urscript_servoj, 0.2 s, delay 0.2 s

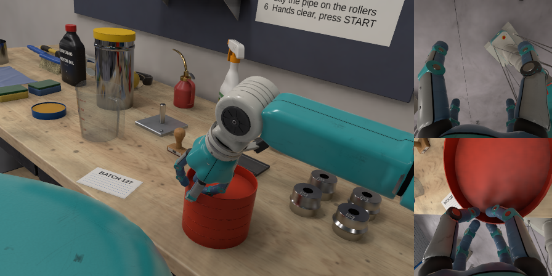R joints 56 64 -52 107 68 -67 -107, 536 -257 1012, 45 23 -86, -87 36 -35, 19, tips 0 -16 123, 15 0 124, 0 16 123, -16 0 123. L joints 94 44 -61 107 -76 101 -5, 385 99 1152, 0 0 -100, 0 -100 0, 126, tips 0 73 123, 73 0 123, 0 -73 123, -73 0 123. Torso joints 505. Camera 23 -197 1348, 90 -13 -42, -9 -99 11
servoj([0.9810, 1.1152, -0.9043, 1.8758, 1.1921, -1.1620, -1.8709]) # right
rq_move(217) # right
set_thumb([0.000, -0.016, 0.123]) # right
set_index([0.015, 0.000, 0.124]) # right
set_middle([0.000, 0.016, 0.123]) # right
set_ring([-0.016, 0.000, 0.123]) # right
servoj([1.6354, 0.7610, -1.0673, 1.8674, -1.3210, 1.7579, -0.0842]) # left
rq_move(0) # left
set_thumb([0.000, 0.073, 0.123]) # left
set_index([0.073, 0.000, 0.123]) # left
set_middle([0.000, -0.073, 0.123]) # left
set_ring([-0.073, 0.000, 0.123]) # left
set_torso([0.505])

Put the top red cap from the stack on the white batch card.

servoj([0.9806, 1.1143, -0.9050, 1.8745, 1.1915, -1.1611, -1.8711]) # right
rq_move(235) # right
set_thumb([0.000, -0.012, 0.123]) # right
set_index([0.010, 0.000, 0.123]) # right
set_middle([0.000, 0.011, 0.124]) # right
set_ring([-0.010, 0.000, 0.123]) # right
